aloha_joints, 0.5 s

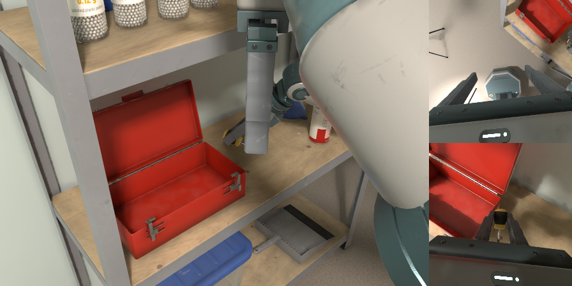R joints 18 44 -3 109 26 -85 -147, 656 -528 727, 60 -23 -76, -35 -94 0, 35. L joints 106 3 -69 71 99 -115 73, 600 -53 1091, 0 0 -100, 0 -100 0, 128. Torso joints 555. Camera 608 364 1336, 9 -81 -58, -100 -10 -1
[1.858, 0.047, -1.207, 1.237, 1.736, -2.012, 1.279, 1.00, 0.318, 0.761, -0.057, 1.897, 0.458, -1.489, -2.572, 0.27, 0.555]

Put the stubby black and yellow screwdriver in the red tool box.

[1.859, 0.047, -1.206, 1.237, 1.738, -2.013, 1.281, 1.00, 0.591, 0.594, -0.282, 1.667, 0.436, -1.576, -2.650, 0.19, 0.555]
